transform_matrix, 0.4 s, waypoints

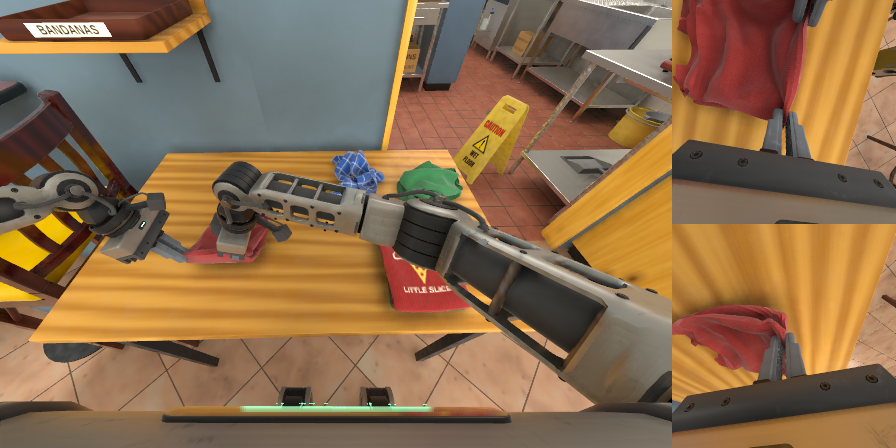R 375 222 81, -1 34 -94, -100 -2 0, 6. L 370 347 78, 1 -34 -94, -100 -3 0, 7. Base. Head 0 52. Camera 115 0 516, 62 0 -79, 0 -100 0
right matrix: 0.020 -1.000 -0.008 0.375 -0.938 -0.022 0.345 0.222 -0.345 0.001 -0.939 0.081; gripper: 0.006
left matrix: 0.027 -1.000 0.011 0.370 -0.940 -0.029 -0.340 0.347 0.340 -0.001 -0.940 0.078; gripper: 0.007
base: 0.000 0.000 0.000
head: 0.002 0.906

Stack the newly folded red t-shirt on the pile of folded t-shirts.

right matrix: 0.020 -1.000 -0.008 0.377 -0.939 -0.022 0.344 0.222 -0.344 0.001 -0.939 0.084
left matrix: 0.026 -1.000 0.010 0.372 -0.940 -0.028 -0.340 0.348 0.340 -0.001 -0.940 0.081
